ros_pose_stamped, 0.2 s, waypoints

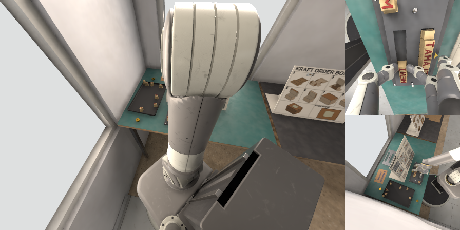R 243 -258 46, -15 -11 -98, 49 -87 2, 18, tips 0 -22 176, 30 100 175, 0 19 178, -30 98 175. Base. Head -42 54. Camera -6 107 679, 43 -40 -81, -68 -74 0
pose: {position: {x: 0.2433, y: -0.2583, z: 0.0457}, orientation: {x: 0.963, y: 0.253, z: -0.085, w: 0.033}}
gripper: {position: 0.0183}
thumb: {thumb_x: 0.0000, thumb_y: -0.0222, thumb_z: 0.1759}
index: {index_x: 0.0303, index_y: 0.1001, index_z: 0.1752}
middle: {middle_x: 0.0000, middle_y: 0.0194, middle_z: 0.1784}
ring: {ring_x: -0.0303, ring_y: 0.0983, ring_z: 0.1752}
base: {forward: 0.0000, left: 0.0000, turn_left: 0.000}
head: {pan: -0.741, tilt: 0.944}

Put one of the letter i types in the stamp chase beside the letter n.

pose: {position: {x: 0.2433, y: -0.2582, z: 0.0475}, orientation: {x: 0.963, y: 0.253, z: -0.085, w: 0.033}}
gripper: {position: 0.0247}
thumb: {thumb_x: 0.0000, thumb_y: -0.0262, thumb_z: 0.1759}
index: {index_x: 0.0303, index_y: 0.1015, index_z: 0.1748}
middle: {middle_x: 0.0000, middle_y: 0.0229, middle_z: 0.1784}
ring: {ring_x: -0.0303, ring_y: 0.0992, ring_z: 0.1748}
base: {forward: 0.0001, left: 0.0000, turn_left: 0.000}
